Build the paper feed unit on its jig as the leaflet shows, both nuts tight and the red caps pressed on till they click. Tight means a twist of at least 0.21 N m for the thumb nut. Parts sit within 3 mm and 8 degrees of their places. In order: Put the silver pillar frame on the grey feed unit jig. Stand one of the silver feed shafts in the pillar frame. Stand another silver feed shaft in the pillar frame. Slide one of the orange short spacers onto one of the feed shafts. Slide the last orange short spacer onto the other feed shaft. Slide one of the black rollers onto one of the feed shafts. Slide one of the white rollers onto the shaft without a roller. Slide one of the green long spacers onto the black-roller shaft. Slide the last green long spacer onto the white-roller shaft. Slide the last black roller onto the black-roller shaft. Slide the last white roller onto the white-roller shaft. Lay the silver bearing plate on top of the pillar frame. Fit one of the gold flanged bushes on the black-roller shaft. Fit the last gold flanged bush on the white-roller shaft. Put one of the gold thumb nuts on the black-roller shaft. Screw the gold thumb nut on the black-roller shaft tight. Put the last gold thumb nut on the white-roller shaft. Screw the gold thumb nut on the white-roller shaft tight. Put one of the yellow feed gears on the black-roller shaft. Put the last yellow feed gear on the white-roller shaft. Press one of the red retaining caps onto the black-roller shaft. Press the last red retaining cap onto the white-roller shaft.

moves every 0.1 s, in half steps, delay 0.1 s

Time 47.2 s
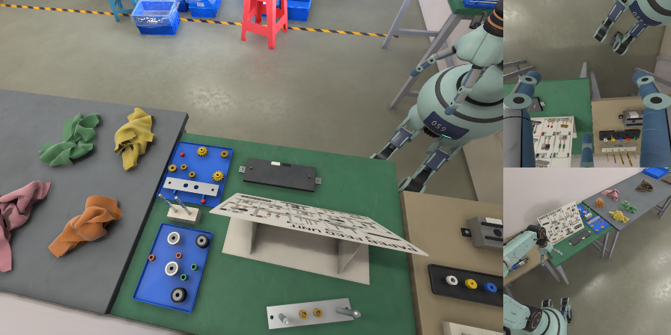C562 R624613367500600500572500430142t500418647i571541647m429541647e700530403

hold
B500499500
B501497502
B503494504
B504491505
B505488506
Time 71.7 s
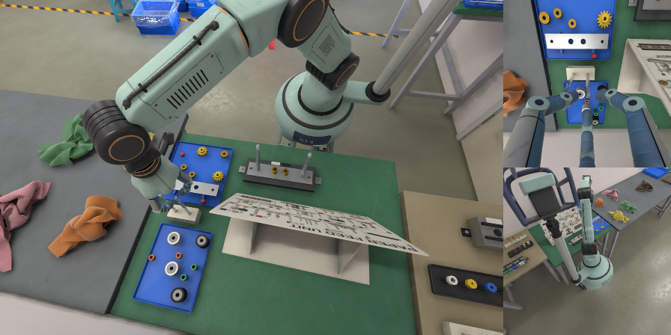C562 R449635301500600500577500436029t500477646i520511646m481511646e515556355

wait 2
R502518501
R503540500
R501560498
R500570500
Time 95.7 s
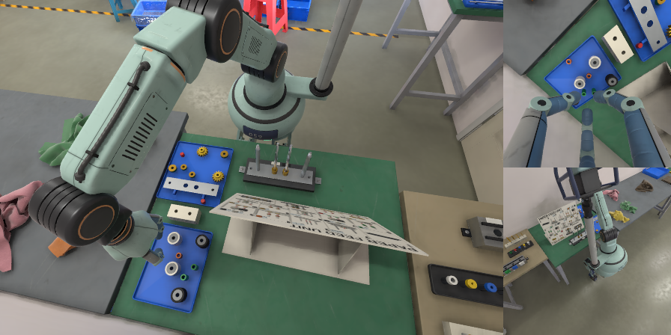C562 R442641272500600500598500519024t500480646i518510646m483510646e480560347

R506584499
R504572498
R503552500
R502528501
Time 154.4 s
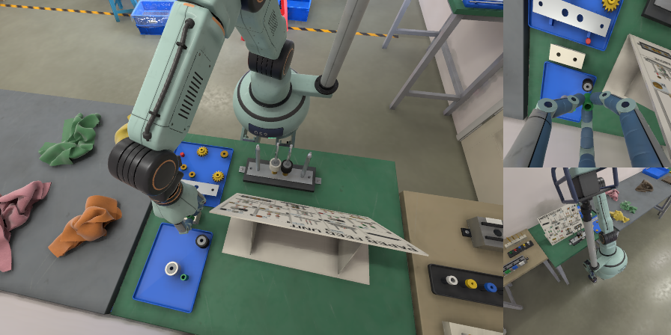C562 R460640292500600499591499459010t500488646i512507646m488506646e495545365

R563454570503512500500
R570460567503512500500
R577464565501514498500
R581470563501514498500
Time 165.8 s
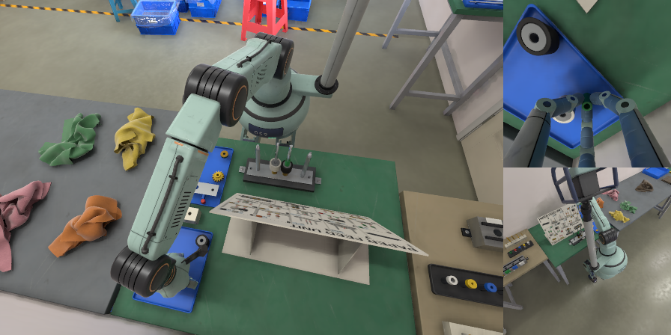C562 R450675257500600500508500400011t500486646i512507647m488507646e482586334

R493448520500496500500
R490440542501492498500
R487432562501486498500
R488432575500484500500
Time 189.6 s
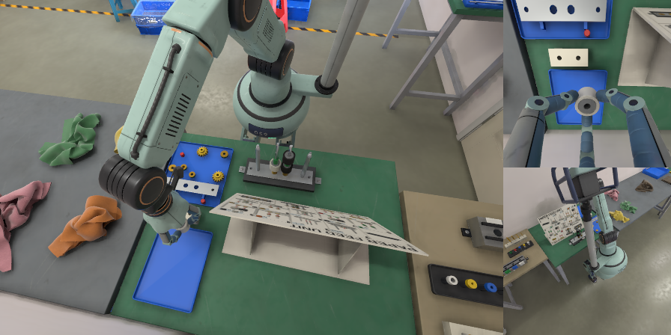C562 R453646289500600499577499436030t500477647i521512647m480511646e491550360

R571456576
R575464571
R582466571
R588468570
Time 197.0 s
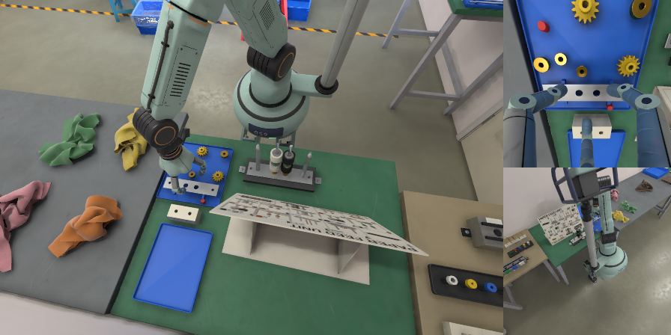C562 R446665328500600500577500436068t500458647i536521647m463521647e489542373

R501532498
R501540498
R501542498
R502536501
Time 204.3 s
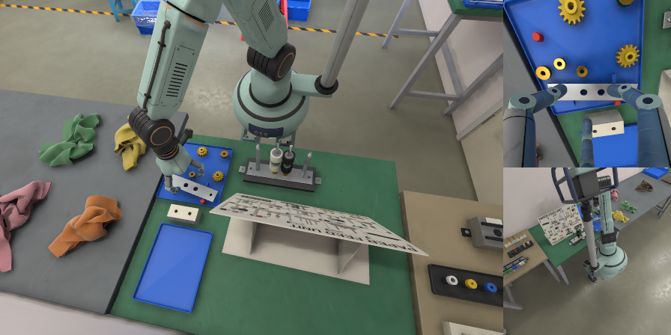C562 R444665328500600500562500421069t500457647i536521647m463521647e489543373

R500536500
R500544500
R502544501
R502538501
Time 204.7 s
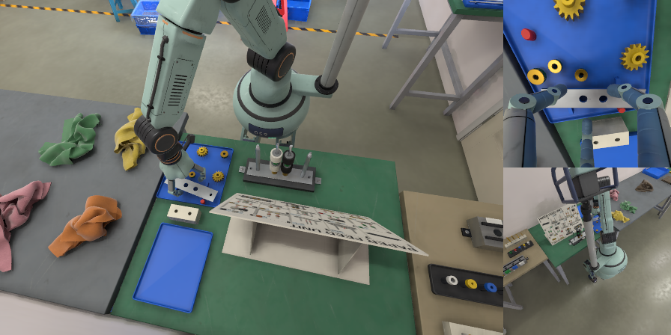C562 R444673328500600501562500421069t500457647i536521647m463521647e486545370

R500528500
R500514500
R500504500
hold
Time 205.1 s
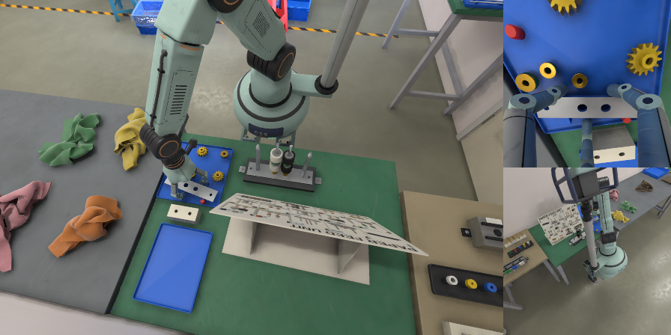C562 R444678328500600500562500421069t500457647i536521647m463521647e484548367

Rt500506500i496497500m504497500
hold
Rt500506500i496497500m505497500
Rt500506500i496498500m505498500
Rt500506500i496498500m505498500
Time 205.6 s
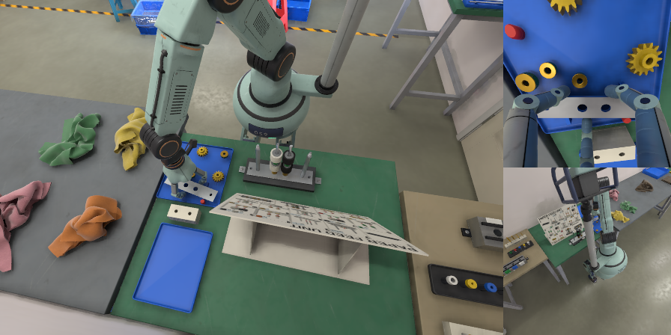C562 R444678328500600500562500421061t500462647i534519647m466519647e484548367

Rt500506500i496498500m505498500
Rt500500499i495498500m500500499
Ri495498500m500500499
Ri495498499
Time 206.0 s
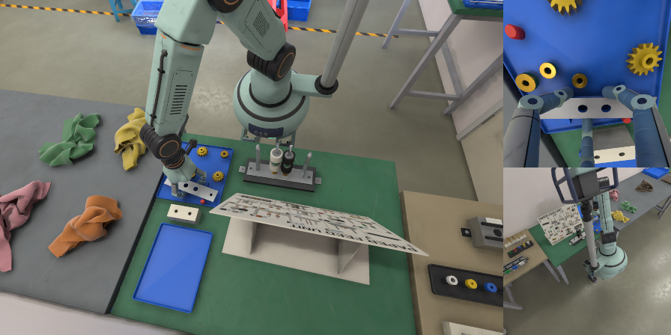C562 R444678328500600500562500421053t500467647i530517647m469519647e484548367

Ri495497500
Ri495497500m501500500
Ri495498500
Ri494498499m501500500
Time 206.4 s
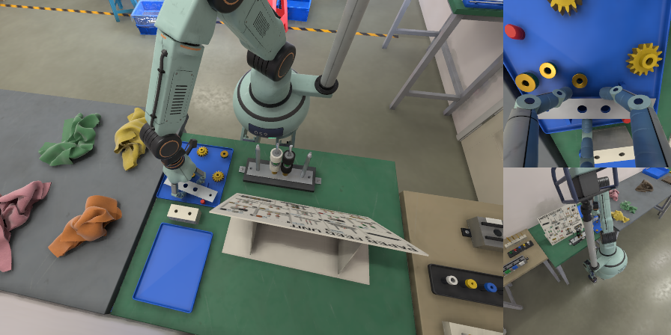C562 R444678328500600500562500421052t500466646i527514647m467519647e484548367

Ri494498499m501500500
Ri494498499m501500500
R500496500i494498500m501500500
R500490500i494498500
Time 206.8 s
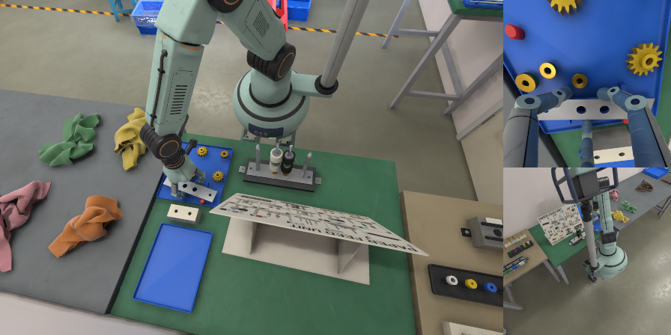C562 R444678328500600500562500421050t500466646i524512647m466520647e484548367

R500484500i494498499m501499499
R500478500i495499499
R500474500t500503499i494498497m505497498
R500476500t500507498i492496496m509495498
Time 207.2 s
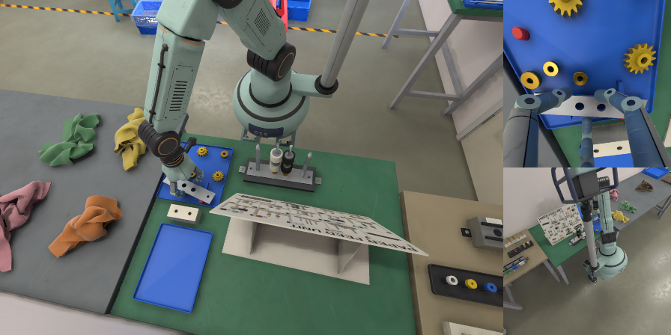C562 R444674328500600500562500421046t500466646i518510647m467519646e485546368

R500482500t500501500i498499500m501500500
R498490499t500502501i499499501m502499501
Rt500502501i500500502m502499501
Rt500503501i498499501m503498501
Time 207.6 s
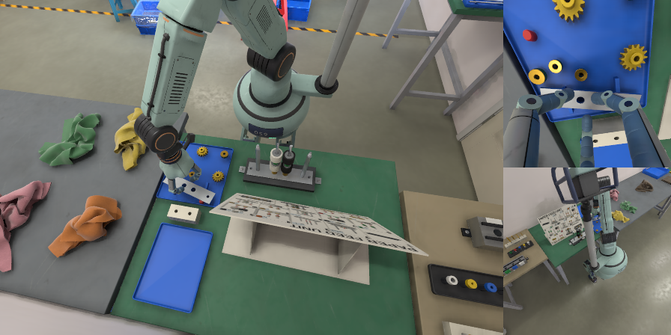C562 R444670328500600500562500421038t500469646i514508646m471517646e487545370

Rt500504500i497498500m503498500
Rt500504500i496498500m504498500
Rt500505500i496498500m504498500
Rt500504500i496498500m504498500
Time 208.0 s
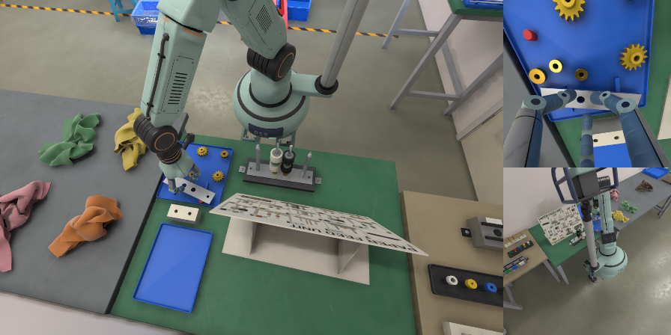C562 R444670328500600500562500421030t500474646i512507646m474515646e486545370

Rt500504500i496498500m504498500
Rt500505500i496498500m504498500
Ri496498500m504498500
Rt500504500i496498500m504498500
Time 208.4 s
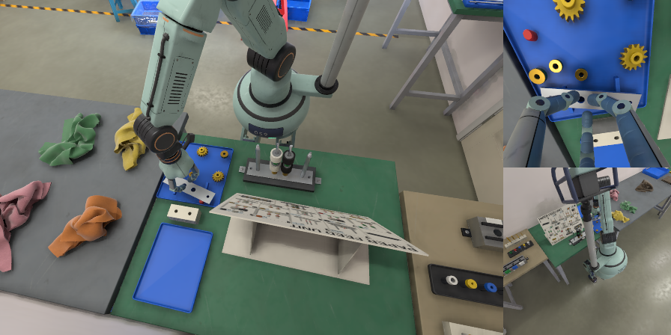C562 R444670328500600500562500421020t500479646i508504647m479513646e486545370

Rt500505500m504498500
Rm504498500
Rt500505500m504497500
Rt500505500m504497500
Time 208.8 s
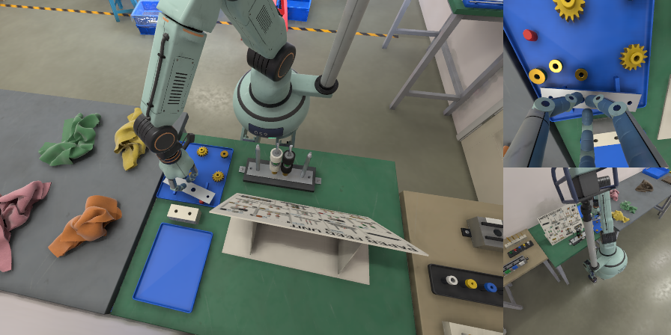C562 R444670328500600500562500421010t500485646i504502647m483510646e486545370

Rt500505500m504497500
Rt500505500m504498500
Rt500505500m504498500
Rt500497500i508504500m499500500
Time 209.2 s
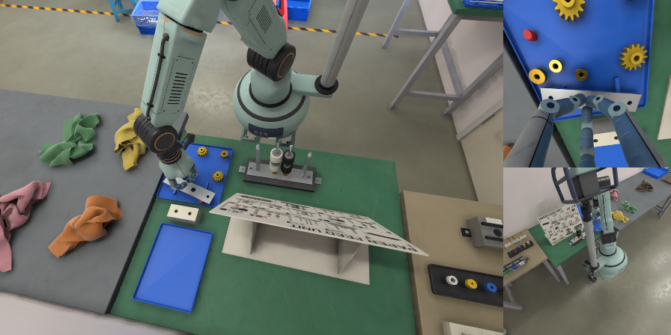C562 R444670328500600500562500421004t500490647i504503647m487507647e486545370

R501500498498504499500t500484499i519510500m488507500
R500500497498506499500t500472500i528514500m478513500
R498502496498506499500t500476500i527515500m477513500
R498504496498506499500t500481500
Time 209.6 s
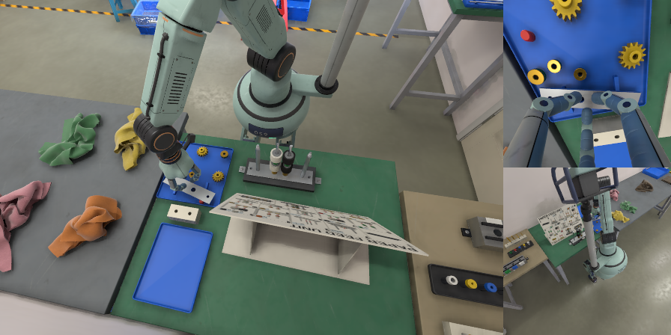C562 R444670328501600500560499420029t500477647i518511647m480512647e486545370

R500508497498506499500
R498512499m497502500
R498516499500502500500
R500520500
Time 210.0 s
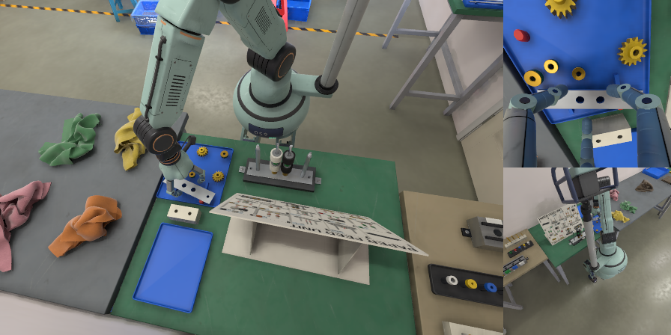C562 R444672327501600499557498418067t500458647i536521647m464520647e485546369

R502522501
R502520501
R498514499
R498510499
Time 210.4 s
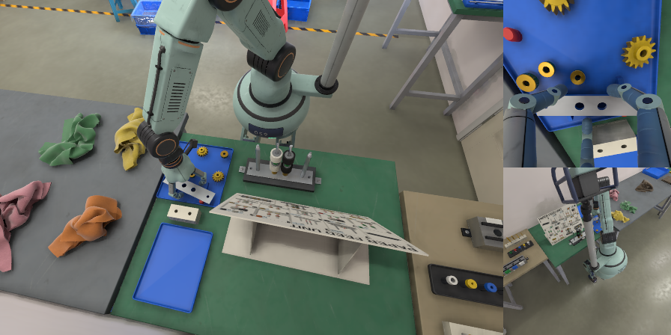C562 R444677327501600499556498417068t500458647i536521647m464521647e484548367

hold
hold
Rt500505500i496498500m503498500
Rt500504499i496497499m504498499
Rt500504500i497498500m503498500
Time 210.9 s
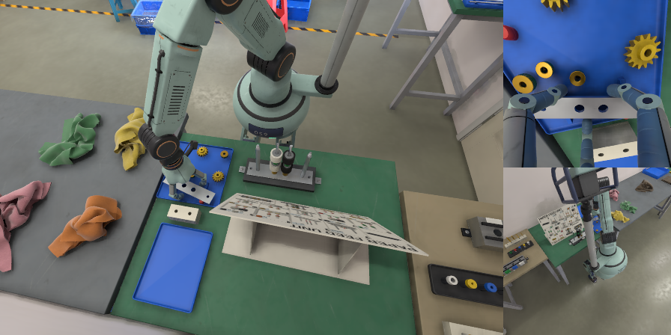C562 R444678327501600499556498417067t500459647i536521647m464521647e483548366

Rt500503499i496498499m504498499
Rt500503500i497499500m502499500
Rt500505500i496498500m504498500
Rt500502500i498499500m502499500
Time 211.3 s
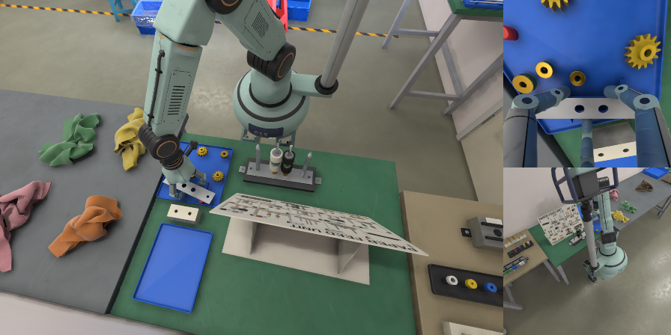C562 R444678327501600499556498417058t500463646i532519646m468518646e483548366

Rt500504499i494497499m507496499
Rt500506498i490495497m511494497
hold
R502500501t500508498i491497497m512493496
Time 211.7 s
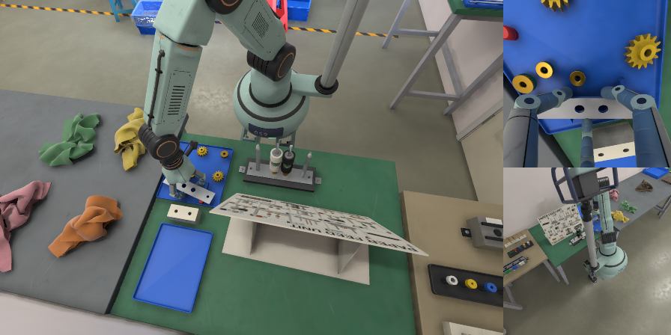C562 R444678327501600499556498417050t500467646i528515645m470518646e483548366

Ri493499499m513492496
Ri493501499m512492496
Rt500505499
Ri492501499
Ri492502499m511492497
hold
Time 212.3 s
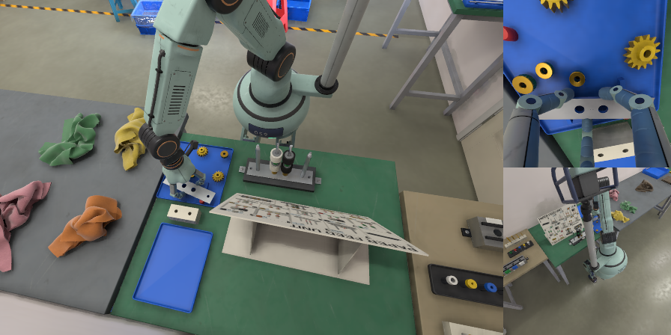C562 R444678327501600499556498417048t500469646i527513645m469518646e483548367

Rt500503499i494503499m510493497
Rt500501499i496504499m509494497
Rt499500500i498504500m507495498
R500498500t500501500i498499499m508496498
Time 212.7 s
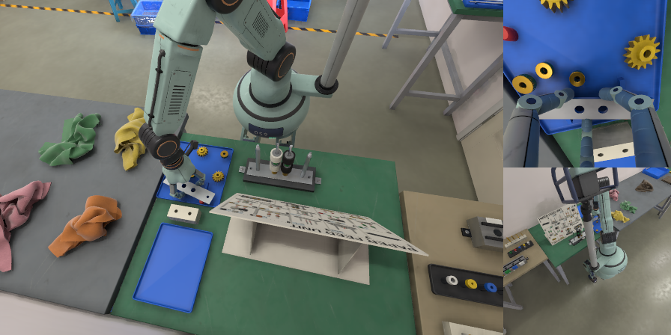C562 R444678327501600499556498417049t500469646i526514646m469518647e483548367

R498494499t500504499i494497498m511494497
R498488499t500506499i493496498m513493497
R500482500i493498498
R500478500i493500499m512493497
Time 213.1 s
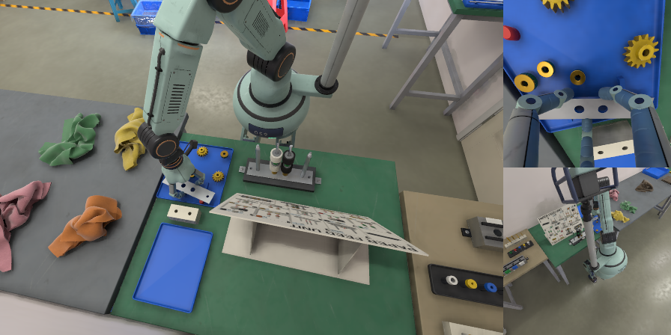C562 R444676327501600499556498417048t500469646i526513645m469518647e483548367

R500474500t500503499i495502499m509494497
R500476500t500501500i497504500m507495498
R501480498t500499500i498505500m506495498
R501488498i499504500m505496498
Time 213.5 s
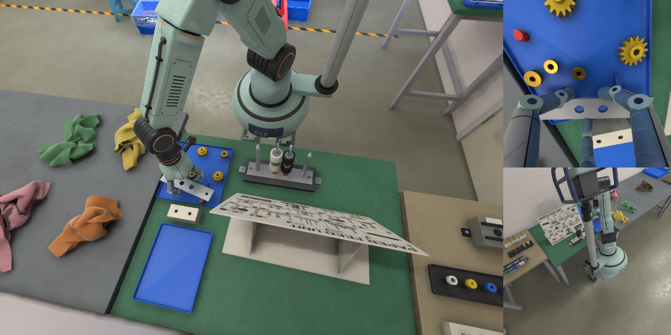C562 R444671327501600499556498417047t500470646i526513645m469518647e486545370

Rt500499500i500504500m505496499
Rm505497499
Rt500501500i498502500m507496499
Rt500504499i493498499m511494497
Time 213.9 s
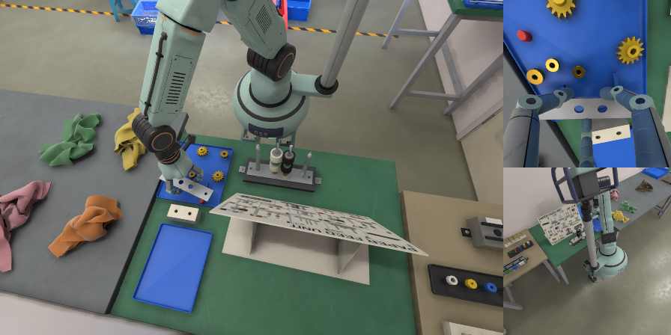C562 R444670327501600499556498417050t500468646i527515646m468518647e486545370

R509490501t500506499i492497498m512493497
R521474505500498500500t500504499i494499499m511495497
R543454509500496500500t500502499i496501499m509496497
R562436510500494500500t500500499i498503500m507496498
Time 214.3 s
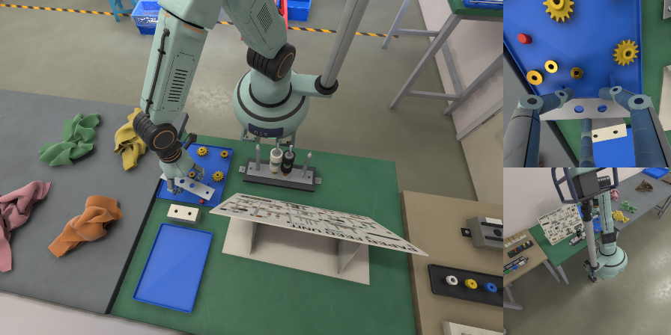C562 R446668327501600499557498418048t500470646i526513646m468518647e488543372

R571424507500492500500t500499500i499503500m506497498
R574416504500490500500
R576412500500490500500t500502500i496501499m508496498
R577416499501490498500t500504499i493500498m510494497
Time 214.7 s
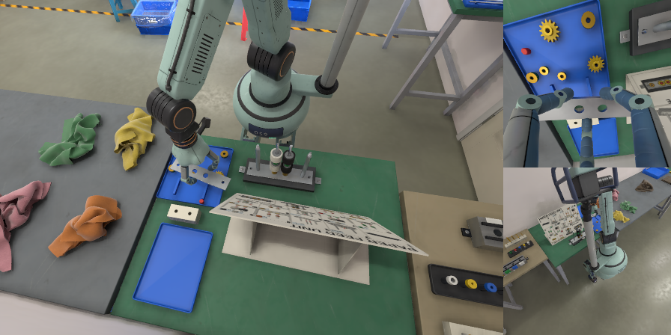C562 R460652329500600498561498421050t500468646i527514646m468518647e501535384

R582424502501488498500
R589436507501488498500t500502499i495501499m509495498
R600446508501488498500t500501500i497502500m508496498
R606460507501488498500
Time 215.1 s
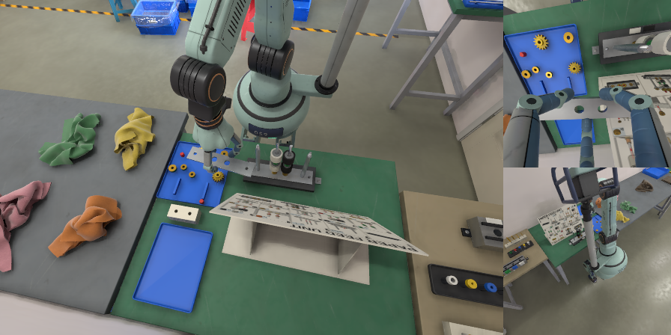C562 R478635330500600499568499426048t500469646i526514645m468518647e511531399

R610472508501488498500
R611478510501490498500t500501500
R604486513501492498500t500499500i498502500m506496499
R598494511501492498500i499502500m505497499
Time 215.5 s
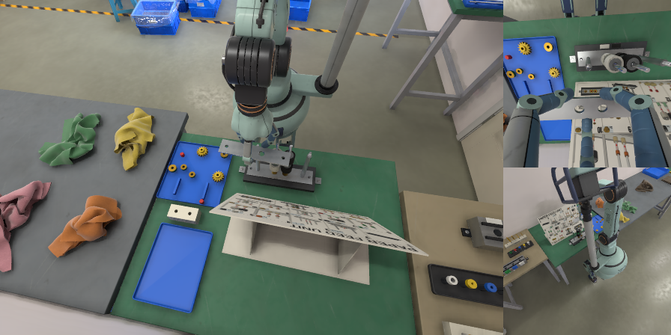C562 R502628331499600499573500432049t500469646i527514646m468518647e511530410

R575500509502494497500i500502500
R547500507i499502500
R522502504t500502499i496501499m508496498
R509504501t500504499i493499498m510494497
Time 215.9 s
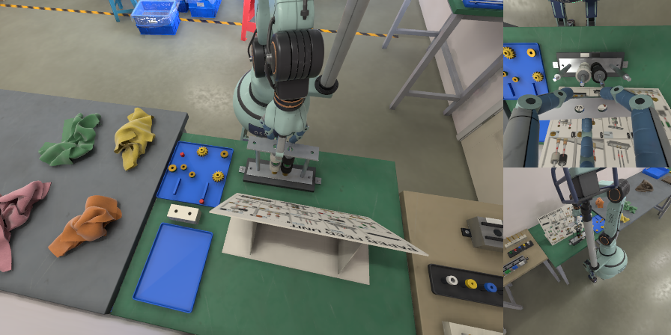C562 R518628334499600500576501435051t500468646i528515646m468518647e508530412

R503504500t500505499i492498498m511494497
hold
Ri494499498
Rt500502500i497501500m508495498
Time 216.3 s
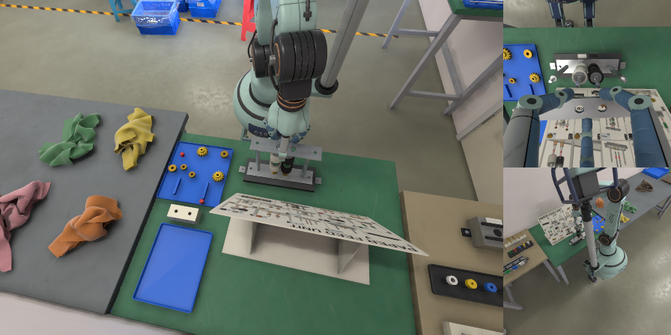C562 R519628334500600500576500435048t500469646i526514646m469518647e508530412

Rt500501500i498502500m507496498
Rt500499500i499503500m506496499
Ri499503500m505497499
Rt500499500i500503500
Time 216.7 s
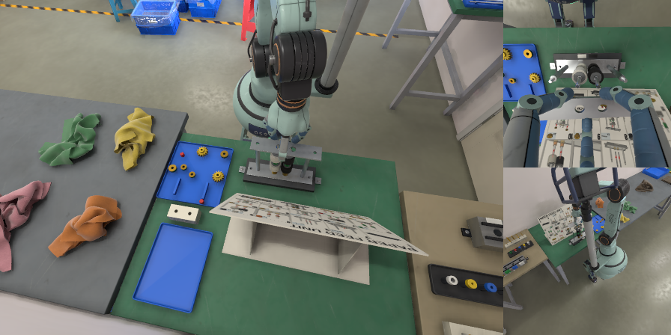C562 R519628334500600500576500435050t500468646i527514646m468518647e508530412

hold
R500500507498500499500t500501500i498501500m507496499
R500500514500500497500t500504499i496498499m507496498
R498504520500500497500t500499500i502500500m499501500
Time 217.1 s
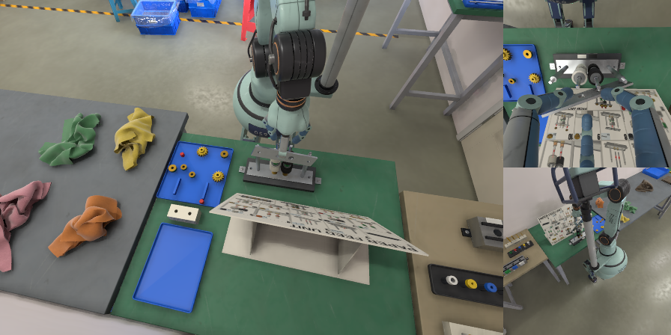C562 R519629335501600500576499435046t500468646i526516646m473515646e508530413

R499506522499500494500
R500508520m497502501
R500512514500500497500
R499514509
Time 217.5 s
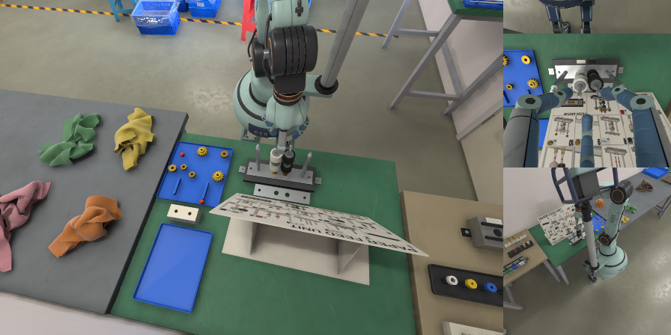C562 R519630339504600499576496435049t500467646i528516646m472516646e508530417

R500512507
R501512506
R500516503
R499518502
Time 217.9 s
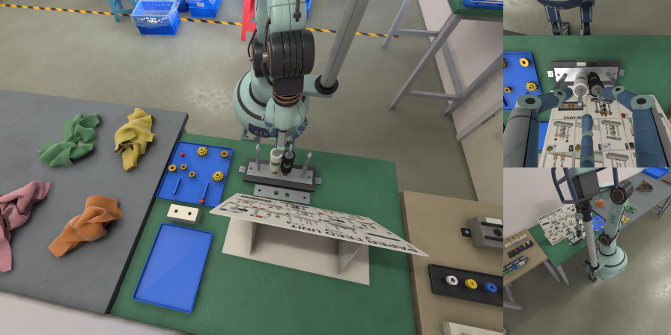C562 R519633341504600499576496435050t500467646i528516646m471516647e508530418

R500520500
R500518500
R500516500
R499510502
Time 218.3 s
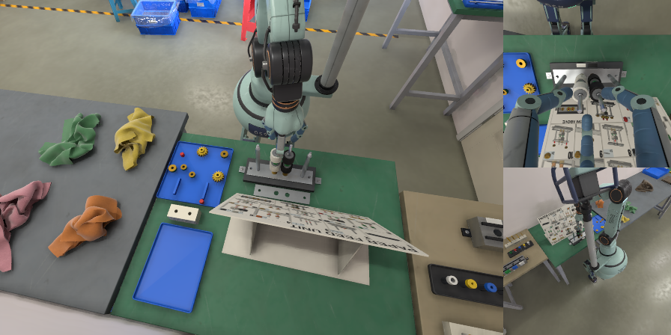C562 R519637341504600499576496435050t500467646i528516646m471516647e508530415

R499504502
hold
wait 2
R501480498
R502460497
